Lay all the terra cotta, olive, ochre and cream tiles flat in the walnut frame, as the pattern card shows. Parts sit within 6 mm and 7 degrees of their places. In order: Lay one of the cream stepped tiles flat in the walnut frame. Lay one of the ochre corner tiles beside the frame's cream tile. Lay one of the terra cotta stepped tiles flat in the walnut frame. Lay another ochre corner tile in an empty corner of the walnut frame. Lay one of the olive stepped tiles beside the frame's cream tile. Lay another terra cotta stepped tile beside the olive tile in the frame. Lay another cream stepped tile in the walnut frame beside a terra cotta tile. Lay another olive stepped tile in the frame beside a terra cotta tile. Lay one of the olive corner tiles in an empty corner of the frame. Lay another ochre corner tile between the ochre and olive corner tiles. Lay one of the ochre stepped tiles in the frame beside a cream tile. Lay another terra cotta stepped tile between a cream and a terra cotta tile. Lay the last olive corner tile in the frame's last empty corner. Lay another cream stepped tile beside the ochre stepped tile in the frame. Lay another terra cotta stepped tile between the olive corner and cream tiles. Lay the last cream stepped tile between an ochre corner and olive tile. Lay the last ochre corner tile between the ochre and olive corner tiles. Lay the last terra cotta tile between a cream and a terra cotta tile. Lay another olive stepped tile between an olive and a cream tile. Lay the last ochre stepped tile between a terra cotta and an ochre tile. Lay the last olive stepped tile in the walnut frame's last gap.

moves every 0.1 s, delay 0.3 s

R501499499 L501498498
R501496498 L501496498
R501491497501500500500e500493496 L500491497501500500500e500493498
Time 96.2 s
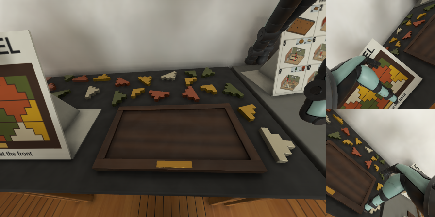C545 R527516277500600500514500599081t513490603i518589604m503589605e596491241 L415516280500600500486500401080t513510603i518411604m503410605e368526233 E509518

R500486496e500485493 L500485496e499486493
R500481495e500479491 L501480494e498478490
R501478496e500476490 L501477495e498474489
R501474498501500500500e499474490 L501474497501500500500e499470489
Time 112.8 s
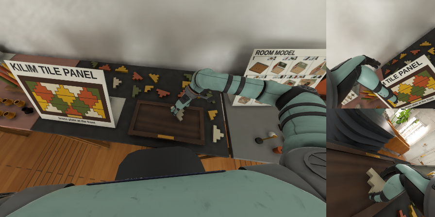C562 R523627312500600501419501442047t513510605i517569605m503569605e604572297 L401528313500600500509500400080t513510603i518411604m503410605e373514229 E495556

R513504467499469499500
R509503474499476500500
R507501482499484500500
R504499491499492500500
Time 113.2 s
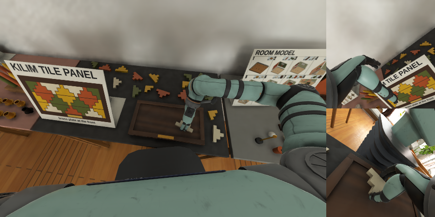C562 R529628296500600501461501408047t513510605i517569605m503569605e604571298 L401528313500600500509500400080t513510603i518411604m503410605e373514229 E495556

hold
R501499499
hold
hold
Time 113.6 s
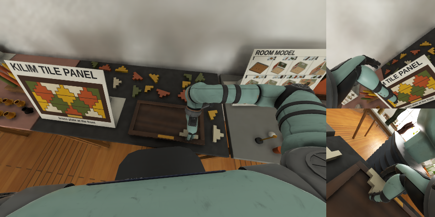C562 R532629288500600500486500401047t513510605i517569605m503569605e602572299 L401528313500600500509500400080t513510603i518411604m503410605e373514229 E495556

R501500502500499501500
R502501504501499503500
R501502503
R501503500
R501505499
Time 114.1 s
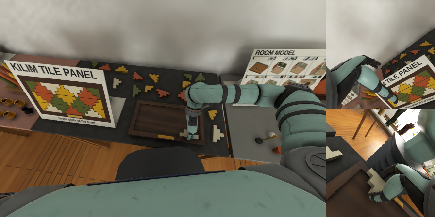C562 R532629289500600500487500401047t513510605i517569605m503569605e602572299 L401528313500600500509500400080t513510603i518411604m503410605e373514229 E495556

R501507499
R500506499
R500504499
R500502498
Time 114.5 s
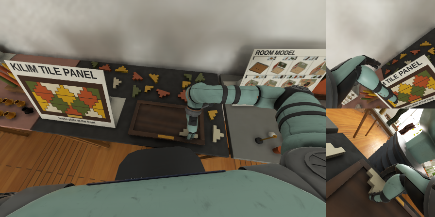C562 R532631289498600500487500401047t513510605i517569605m503569605e603573298 L401528313500600500509500400080t513510603i518411604m503410605e373514229 E495556

R501501497t500526495i500483498m501490498
R501500498t500509500i500494500m500496500
Rt501500500i500501500m500501500
Rt501499500i500502500m500502500
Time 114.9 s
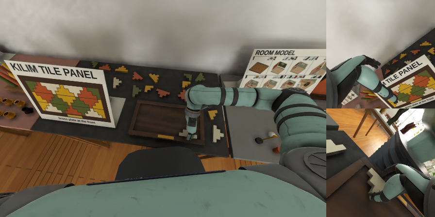C562 R532634289498600500487500401047t513510605i517569605m503569605e602575297 L401528313500600500509500400080t513510603i518411604m503410605e373514229 E495556

R501498499t501500500i500503500m500503500
R501493498t500499500i500503500m500503500
R501486500t500495499i500506500m500505500
R503482507500499500500t500490499i500509500m500508500
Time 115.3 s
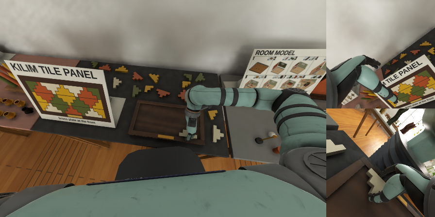C562 R532634289498600500487500401051t513507605i518570605m503570605e602575297 L401528313500600500509500400080t513510603i518411604m503410605e373514229 E495556

R507482516t500493500i500506500m500506500
R511489528500498500500t500497500i500502500m500503500
R515496538500497499500
R519498546500497499500
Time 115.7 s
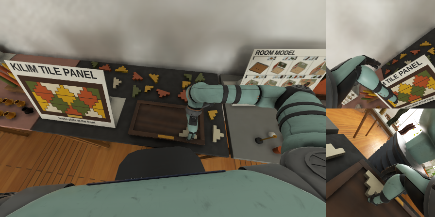C562 R533629290498600500487500401060t513503604i518576605m503576605e603572298 L401528313500600500509500400080t513510603i518411604m503410605e373514229 E495556

R521499550500497499500
R521499552501497499500
R521499552501496499500
R521499552501496499500
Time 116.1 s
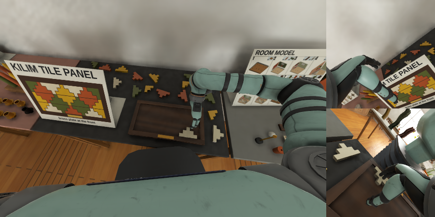C562 R539627306498600499491499400066t513500604i518579605m503579605e602566301 L401528313500600500509500400080t513510603i518411604m503410605e373514229 E495556

R521500552501496499500
R520504548501497499500
R518508542502497498500
R513509531
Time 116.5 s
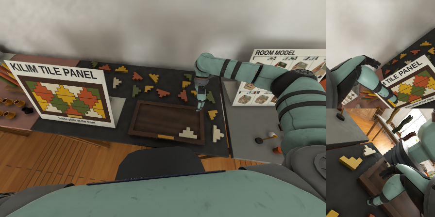C562 R548627330499600499496499400066t513500604i518578605m503579605e596563306 L401528313500600500509500400080t513510603i518411604m503410605e373514229 E495556

R509507520502498499500
R505503510
hold
R501499499
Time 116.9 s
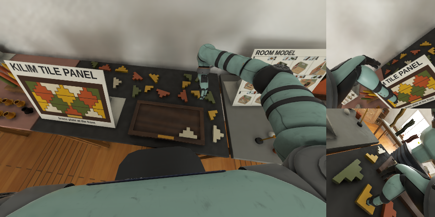C562 R555630348500600499500499400066t513500604i518578605m503579605e584565311 L401528313500600500509500400080t513510603i518411604m503410605e373515229 E495556

hold
R501501499
R500509499
R500516499501500499500
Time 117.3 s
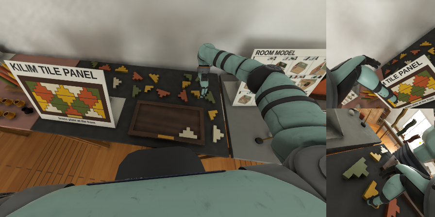C562 R556631351500600500501500400066t513500604i518578605m503579605e581566312 L401528313500600500509500400080t513510603i518411604m503410605e373515229 E495556

R500516499
R501512499t500504500i500498500m500497500
R501507499t500509500i500492500m500492500
R500503498t500513500i500489500m500488500
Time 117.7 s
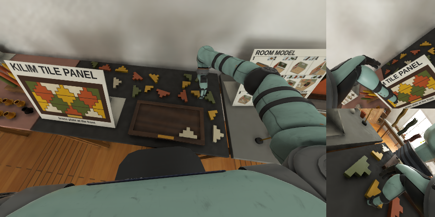C562 R556635351501600500501500400066t513500604i518578605m503579605e580568312 L401528313500600500509500400080t513510603i518411604m503410605e373515229 E495556

Rt500513500i500489500m500488500
R501500499t500512500i500489500m500488500
Rt500506500i500497500m500499500
R501498499t501519498i500490499m501495499
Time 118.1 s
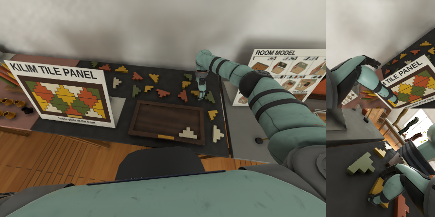C562 R556639351501600501501501400053t513507604i518572606m503572605e578571311 L401528313500600500509500400080t513510603i518411604m503410605e373515229 E495556

R501494500t502532493i499483497m501492498
R501488498t503534491i499480496m501489497
R499479491t503534491i499478496m500487497
R497473482500501501500
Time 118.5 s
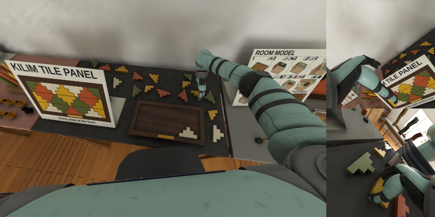C562 R556639351501600501501501400049t513508605i518569606m503570606e578571312 L401528313500600500509500400080t513510603i518411604m503410605e373515229 E495556

R496475469500502501500i500477495
R494480458499503500500
R493488451498503500500
R492496446498504501500
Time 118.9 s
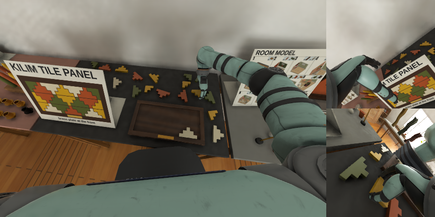C562 R555632347501600501501501400047t513510605i517570606m503570606e586566310 L401528313500600500509500400080t513510603i518411604m503410605e373515229 E495556

R491499444499504501500
R491499444499504501500
R491499444498504501500
R492499445498504500500
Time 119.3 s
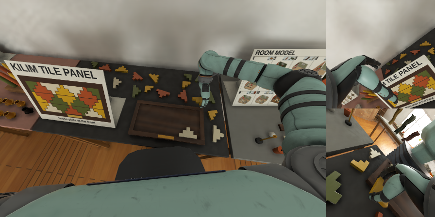C562 R552627327501600501496502400047t513510605i518569605m503570606e600563303 L401528313500600500509500400080t513510603i518411604m503410605e373515229 E495556

R492501449498504500500
R493503455498503501500
R495503465499502501500
R496502476
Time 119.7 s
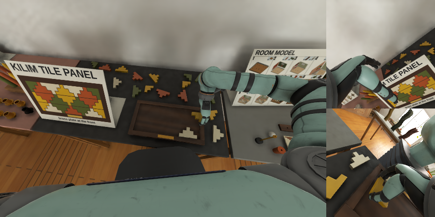C562 R548627303501600501490501400047t513510605i518569605m503570606e609564296 L401528313500600500509500400080t513510603i518411604m503410605e373514229 E495556

R498500487
hold
hold
hold
